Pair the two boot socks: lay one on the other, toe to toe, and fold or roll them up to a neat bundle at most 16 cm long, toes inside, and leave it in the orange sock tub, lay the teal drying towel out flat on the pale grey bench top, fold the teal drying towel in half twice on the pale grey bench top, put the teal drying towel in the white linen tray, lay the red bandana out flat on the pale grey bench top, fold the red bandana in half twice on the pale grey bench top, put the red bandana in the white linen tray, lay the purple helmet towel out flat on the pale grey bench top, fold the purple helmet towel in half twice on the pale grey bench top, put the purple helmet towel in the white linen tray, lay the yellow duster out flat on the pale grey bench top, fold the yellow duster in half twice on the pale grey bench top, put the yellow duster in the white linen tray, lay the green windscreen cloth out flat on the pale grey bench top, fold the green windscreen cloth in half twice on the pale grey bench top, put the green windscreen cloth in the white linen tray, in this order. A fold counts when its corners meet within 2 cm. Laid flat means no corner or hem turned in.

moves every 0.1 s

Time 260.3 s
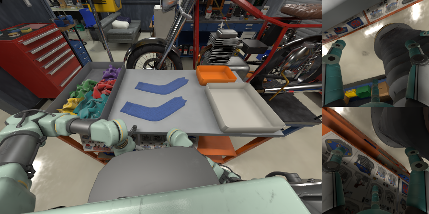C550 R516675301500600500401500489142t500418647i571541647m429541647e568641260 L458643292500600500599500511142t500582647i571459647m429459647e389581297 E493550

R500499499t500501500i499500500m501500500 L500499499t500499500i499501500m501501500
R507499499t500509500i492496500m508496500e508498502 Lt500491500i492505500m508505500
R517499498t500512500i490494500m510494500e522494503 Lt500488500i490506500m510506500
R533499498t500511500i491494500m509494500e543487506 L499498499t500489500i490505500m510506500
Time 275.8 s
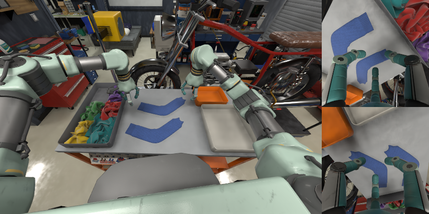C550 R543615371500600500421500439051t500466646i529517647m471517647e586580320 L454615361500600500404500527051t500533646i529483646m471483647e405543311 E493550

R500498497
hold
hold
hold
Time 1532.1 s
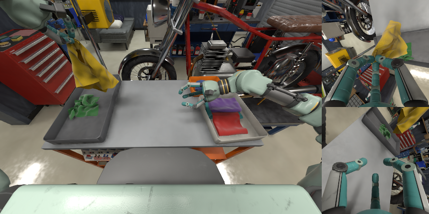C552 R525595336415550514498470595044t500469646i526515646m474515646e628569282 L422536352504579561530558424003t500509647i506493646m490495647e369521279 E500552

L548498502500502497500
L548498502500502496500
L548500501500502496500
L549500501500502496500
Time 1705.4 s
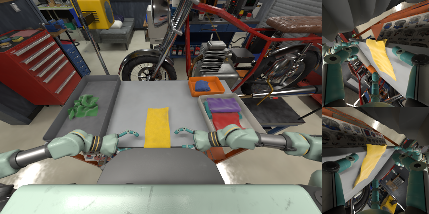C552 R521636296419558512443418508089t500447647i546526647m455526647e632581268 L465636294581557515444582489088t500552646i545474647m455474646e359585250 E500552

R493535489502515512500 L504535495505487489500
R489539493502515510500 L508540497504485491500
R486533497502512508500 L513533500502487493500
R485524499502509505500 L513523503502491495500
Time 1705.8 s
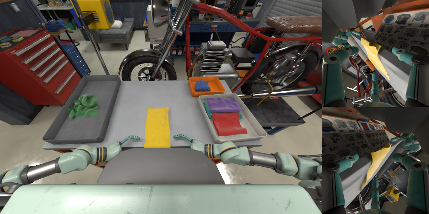C552 R517648295416548526454412514089t500447647i546526647m455526647e629595257 L467647294583548529455588485088t500552646i545474647m455474646e362593242 E500552

R489513500 L510512503
hold
L502501500500499500500
R500500500500501500500
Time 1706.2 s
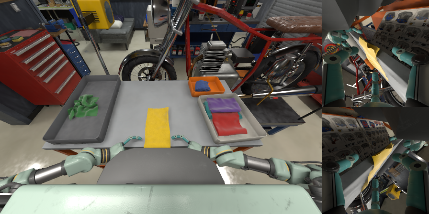C552 R515650295417547529456412515089t500447647i546526647m455526647e626602253 L469649295583546532456589484088t500552646i545474647m455474646e364598240 E500552

hold
L500499499
hold
hold
hold
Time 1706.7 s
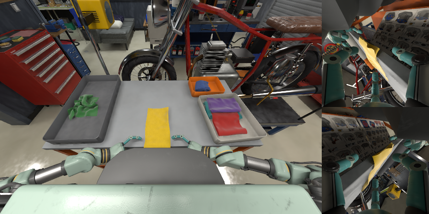C552 R515650295417547529456412515089t500447647i546526647m455526647e626602252 L469650295583546532457589484088t500552646i545474647m455474646e364599240 E500552

R492501500 L507502501
R484503501 L513505504
R478504503 L519506506
R476503504 L521505508
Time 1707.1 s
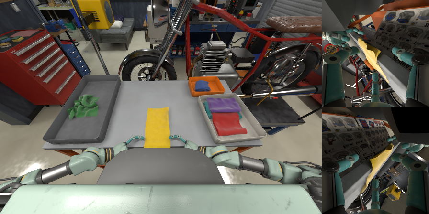C552 R511652296417547529456412515089t500447647i546526647m455526647e623606253 L473651296583546532457589484088t500552646i545474647m455474646e367603240 E500552

R476502506 L522502508
R477500506 L522501507
R484499505 L517500504
hold
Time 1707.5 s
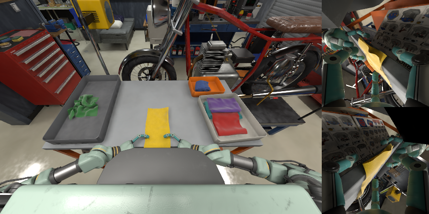C552 R504652298417547529456412515089t500447647i546526647m455526647e617612255 L479652298583546532457589484088t500552646i545474647m455474646e373611241 E500552

hold
hold
hold
R498497498 L501496499
R497495498 L502494499
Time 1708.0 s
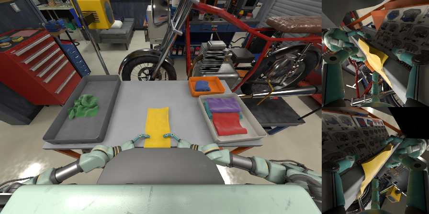C552 R503652298417547529456412515089t500447647i546526647m455526647e617613256 L480652298583546532456589484088t500552646i545474647m455474646e374612241 E500552

R496492496 L503491497
R496489495 L503489495
R497487495 L503487494
R498487496 L503487495
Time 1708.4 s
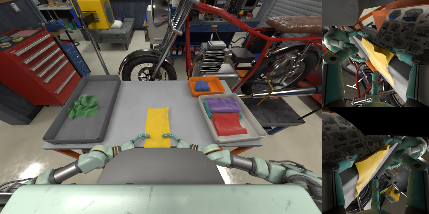C552 R502649297417547529456412515089t500447647i546526647m455526647e616614255 L481648297583546532456589484088t500552646i545474647m455474646e374612240 E500552

R499489497 L502488496
R499491498 L502491497
hold
hold
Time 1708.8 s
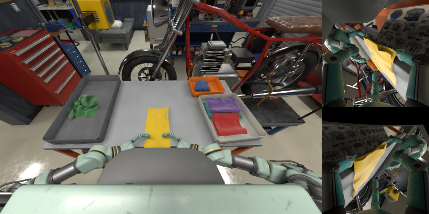C552 R502646297417547529456412515088t500447647i545526647m455526647e616613256 L481646297583546532456589484088t500552646i544475647m455474646e374612239 E500552

Li502499500
hold
Li503499500
Li503498500
R502500499t500508500i493497500m507496500 L499500499t500491500i493504500m507504500
R504503498t500512500i490495500m511494500 L497502498t500488500i489506500m511506500
R506505497t500512500i490494500 L494504497t500488500m511506500
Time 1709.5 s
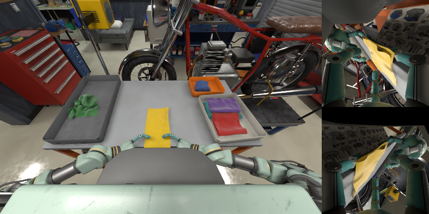C552 R502647296417547529456412515073t500456647i539522647m462522647e617613255 L481646296583546532457589484071t500543646i537479647m462478646e374612239 E500552

R507507496t500512500i490494500m510494500 L493506497t500488500i489506500m510506500
R506505496t500511500i490494500m510494500 L494505497t500489500i491505500m510506500
Rt500505499i494497499m506497499 Lt500496499i495503499m505503499
Rt500503500i497499500m502499500 Lt500498500i498501500m501501500
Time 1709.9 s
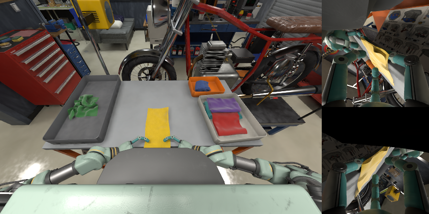C552 R504649296417547529456412515051t500467646i529517647m471516646e618612254 L479648296583546532457589484050t500533646i528484646m471483646e372610239 E500552

Rt500503499i496498499m503498499 Lt500498499i497502499m502502499
Rt500509498i490494497m510494497 Lt500491498i490505497m509506497
Rt500502500i497498500m502499500 Lt500499500i499501500m501501500
Rt500506499i492495498m508496498 L500499499t500495499i493504498m507504498
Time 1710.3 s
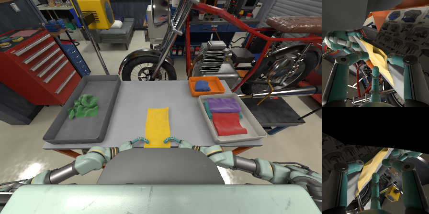C552 R504649296417547529456412515039t500472646i523514645m476514645e618612254 L479648296583546532456589484040t500529645i523487645m475486645e372610239 E500552

R501500499t500503501i498499502m501499502 L499500499t500501502i502499502m499499502
R504502498t500504501i498499501m502499501 L496502498t500492501i493504501m507503501
R506503498t500503499i497498499m503498499 L495503497t500496501i499500502m502501502
Rt500501500i499499500m501500500 Lt500495498i493504498m506503498
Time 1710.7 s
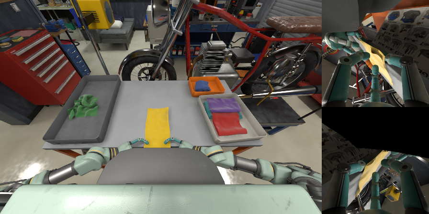C552 R505649295417547529456412515031t500477646i520511646m480512645e619611253 L478649296583546532457589484031t500523646i520488646m479488646e372609239 E500552

R503501498t500504501i497498501m503498501 Lt500498500i499501500m501501500
Rt500502501i498499501 Lt500496501i497502501m503502501
Rt500504501i497498501m503498501 Lt500498501i499501501
Rt500503499i496498499m503498499 Lt500497501m503502501
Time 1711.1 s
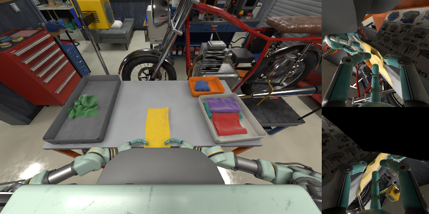C552 R506650295417547529456412515025t500480647i517510647m482510647e619611253 L478649295583546532456589484025t500520647i517490647m482490647e371609238 E500552

Rt500509496i490494495m510494495 Lt500494498i492504497m507504497
Rt500505500i495497500m504498500 L499499499t500498500i498501500m502501500
R502500499i498499501 L497500499t500495500i496502500m504502500
R504501499t500501502i500500502m500500502 L496501500i498501501
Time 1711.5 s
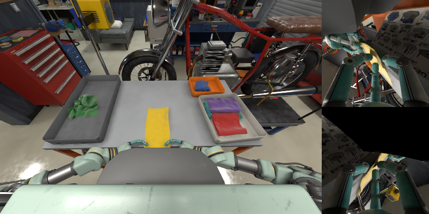C552 R506650295417547529456412515014t500485646i512507646m486508646e619611253 L477650295583546532456589484016t500516647i514492646m486492647e371608238 E500552

Rt500504501i497498501m503498501 Lt500496500m504502500
Rt500505500m504498500 Lt500495500i496502500m504503500
Rt500505500i496498500m504498500 Lt500495500i496502500m504503500
Rt500506500i495497500m505497500 Lt500495500i496502500m504503500
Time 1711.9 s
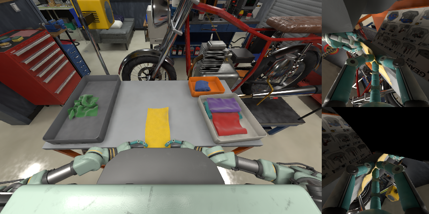C552 R507650295417547529456412515006t500490647i509505647m490507647e620610253 L477650296583546532457589484006t500510647i510494647m490494647e370608239 E500552

Rt500506500i495497500 Lt500495500i496502500m505503500
Rt500507499i495497499m505496499 Lt500494500i496503500m505503500
Rt500502498i493496498m506495498 Lt500493499i495503500m506504499
Rt500502498i493495498m507494498 Lt500497498i495504499m507505498
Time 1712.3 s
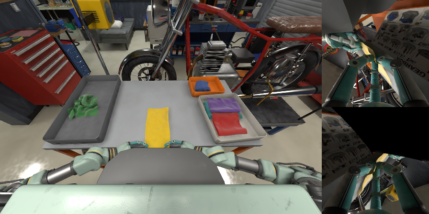C552 R507650295417547529456412515004t500491649i507505648m491507648e620610253 L477650296583546532457589484003t500509649i508495648m492493649e370608239 E500552

Rt500508496i494495496m506494496 Lt500498498i493505499m504504498
Rt500514494i489492492m512491492 Li493505498
Rt500519491i484489487m517488487 Lt500489496i491506495m509507494
Rt500519491i483488487m518487487 Lt500484493i486509490m515510490
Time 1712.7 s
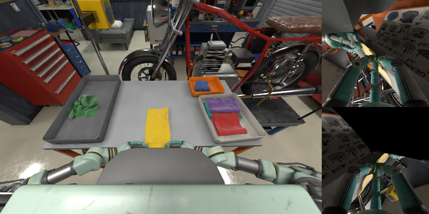C552 R507650295417547529456412515001t500492648i504506647m493507648e620610253 L477650296583546532457589484001t500510649i506495649m494495648e370608239 E500552

Rt500518490 Lt500480490i482512485m520513486
hold
Li482513486
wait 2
R500497500496499501500 L500497499496501499500e499499504
R500495501492499501500 L500494500492501499500e497496511
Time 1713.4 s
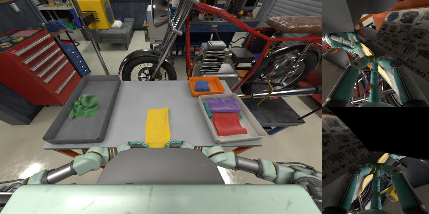C552 R507650295416547529456412516001t500492648i504506647m493507648e620610253 L477650296583546531457589483000t500508648i505494648m495494648e370608239 E500552

R501491503487498502500 L499490502487502498500e494491521
R501488504483497503500 L499488504483502497500
R501486506480497504500 L499486505481503496500
R501486506479497504500 L500486506479503495500
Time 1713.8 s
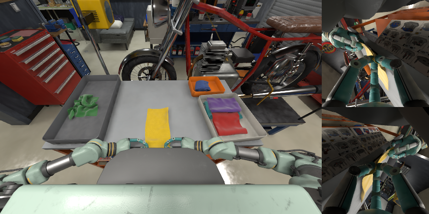C552 R507646296414548517459415532001t500492648i504506647m493507648e622604263 L476646297585548520459585467000t500508648i505494648m496494648e368604246 E500552

R501486507479497503500 L500485507479503495500
R501486507479497503500 L499485507479503495500
R500485508479499504500 L499485507480501494500
R500486508480502505500 L499486508480499494500
